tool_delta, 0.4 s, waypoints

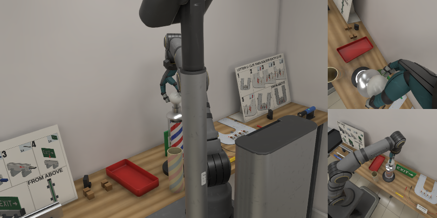R 11 498 1307, 37 87 -31, -68 49 55, 67, tips 13 -1 105, 18 79 105, 3 79 106. Base. Camera 831, -2 39 92, 100 6 0

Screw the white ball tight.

R503498501500440392499t500500500i500500500m500500500 B500500500
